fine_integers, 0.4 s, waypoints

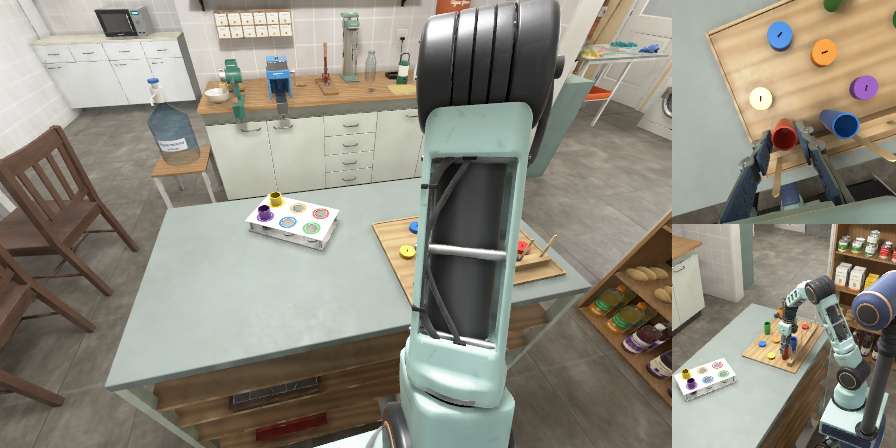R 443 -243 80, 8 0 -100, -8 -100 0, 41. Base. Camera 1 116 643, 72 -17 -67, -23 -97 0
44259,-24287,7987,31353,-1256,1246,4084,0,0,0

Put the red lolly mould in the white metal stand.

44263,-24281,7936,31342,-1221,1290,2778,9,41,-2
